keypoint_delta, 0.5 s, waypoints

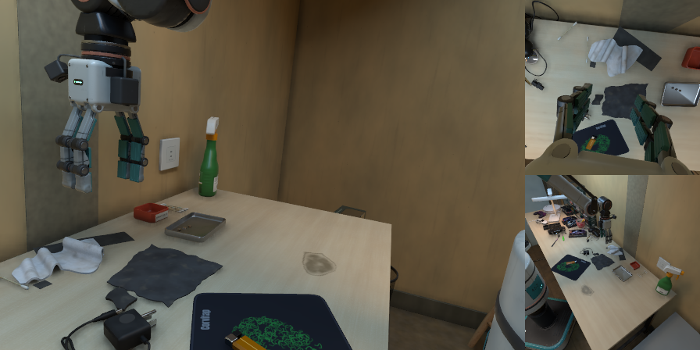R -220 135 516, 0 100 -1, 47 0 88, 80. Camera 296, 2 21 98, 99 -10 0

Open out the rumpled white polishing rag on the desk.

R473531537519501493481500508
